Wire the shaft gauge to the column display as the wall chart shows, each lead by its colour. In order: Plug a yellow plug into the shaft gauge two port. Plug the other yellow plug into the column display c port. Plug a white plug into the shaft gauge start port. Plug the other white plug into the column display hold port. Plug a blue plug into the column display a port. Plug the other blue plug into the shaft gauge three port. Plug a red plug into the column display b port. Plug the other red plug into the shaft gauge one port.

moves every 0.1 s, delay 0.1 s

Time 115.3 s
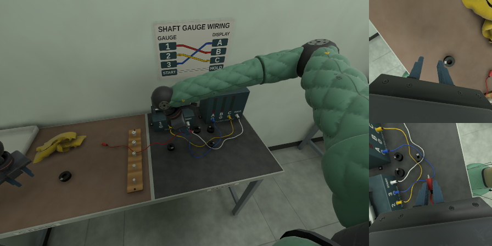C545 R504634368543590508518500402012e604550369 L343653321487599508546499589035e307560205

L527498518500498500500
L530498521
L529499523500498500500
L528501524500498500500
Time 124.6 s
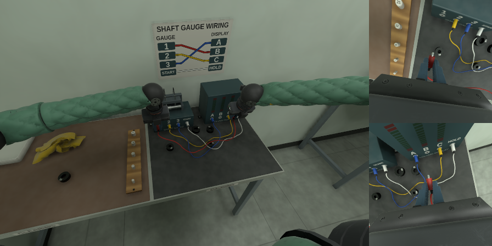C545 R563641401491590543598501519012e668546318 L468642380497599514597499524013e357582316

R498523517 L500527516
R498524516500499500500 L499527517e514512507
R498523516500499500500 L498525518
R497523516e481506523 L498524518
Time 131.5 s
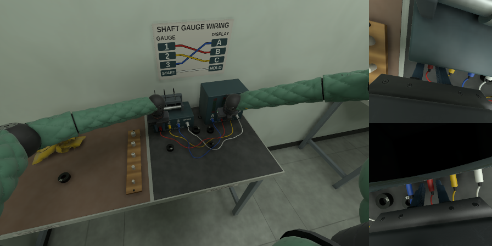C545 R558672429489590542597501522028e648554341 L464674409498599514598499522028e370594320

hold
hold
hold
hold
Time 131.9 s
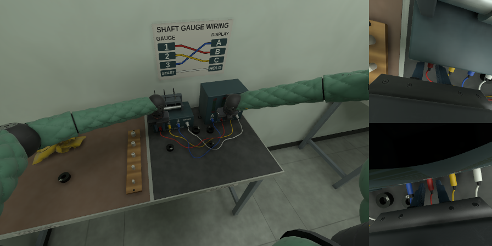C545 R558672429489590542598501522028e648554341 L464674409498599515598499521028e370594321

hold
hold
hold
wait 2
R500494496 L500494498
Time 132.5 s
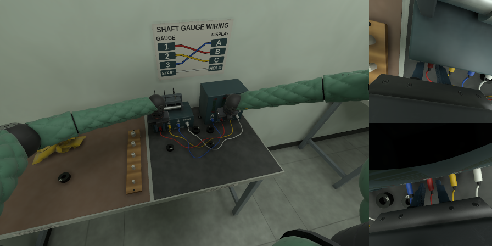C545 R558672429489590542598501522028e648554341 L464674409498599515598499521028e370594321

R500488494501500500505 L501488496500500500505
R501482490 L501479494
R503479486500501499508 L500473491500500500508
R507476483 L500470486
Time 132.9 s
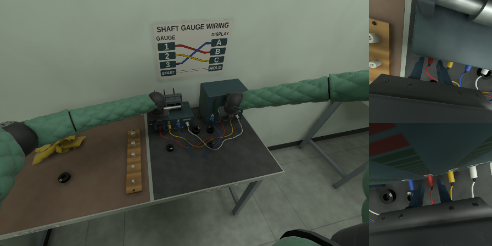C545 R559667426490590543598501522036e651553338 L464668407498599515598499521036e369592320

R509473482500500500509 L499469482500500500510
R511474480 L497470478
R511476479500500500510 L495473475500499500510e489489497
R511477480e512493486 L493476472
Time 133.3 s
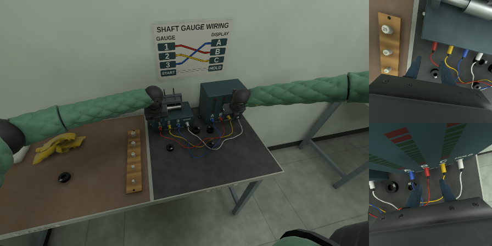C545 R563657420490590543598501522045e658550331 L464657401498599515598499521046e364588319

R511479481500500500509 L492478471499500500509
R513479481 L491479471
R515480479500500500508 L491480472500500500508
R516478479 L489480471
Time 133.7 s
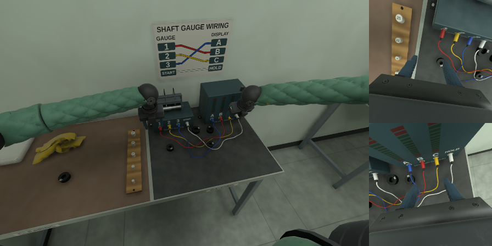C545 R569647411490590543598501521072e666547321 L461646387498599515598499522072e356582314

R517478479500500500508 L488481470499500500507
R519479480 L485482470
R520482481499500499507 L483483471500500500507
R521483482 L482484471
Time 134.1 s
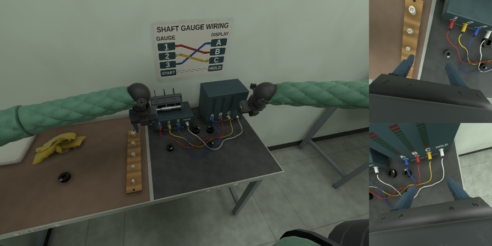C545 R577639402490590543598501522087e675547308 L455638375498599515598499522086e347580308

R522483483500500500506 L481486471499500500507e482491484
R524485484e513503472 L480487470
R525486486500500500505 L482488470500500500504
R522487487 L482489472
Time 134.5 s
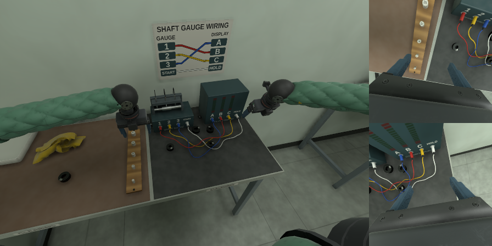C545 R588632396490590543598501522098e683550294 L447632363498599515598499522098e338576299

R518489488 L483492476
R513490492 L486494482
R510493495 L490496487
R505496497 L495498493
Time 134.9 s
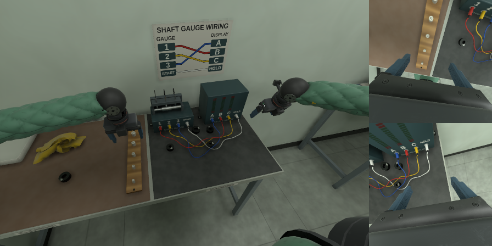C545 R595628392490590543598501522098e687552284 L441630354498599515598498522098e330574291

R501498498500500500505 L498499498499500500505
L499499499
hold
L499498498501500500497
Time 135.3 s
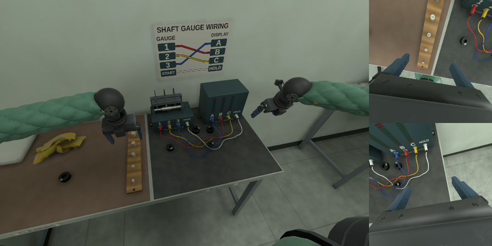C545 R596628392490590543598501522103e687552282 L440630353498599514598499522103e329573289

R499498498500500500497
hold
L499499499
hold
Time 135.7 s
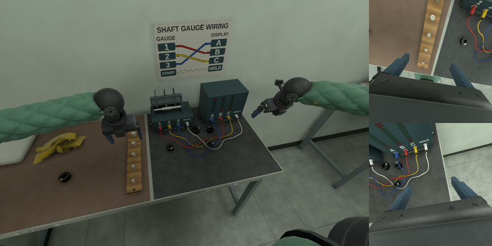C545 R596628392490590542598501522100e687553282 L440629353498599515598499522101e329573289

hold
hold
hold
hold
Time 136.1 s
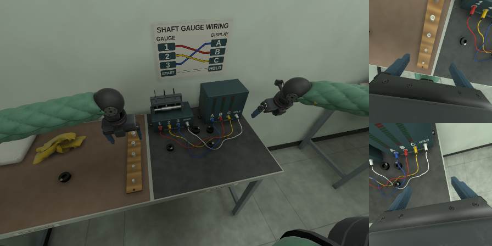C545 R596628392490590542598501522100e687553282 L440629353498599515598499522100e329573289

hold
hold
hold
hold
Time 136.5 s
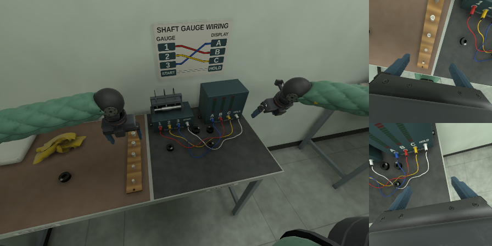C545 R596628392490590542598501522100e687553282 L440629353498599515598499522100e329573289

done
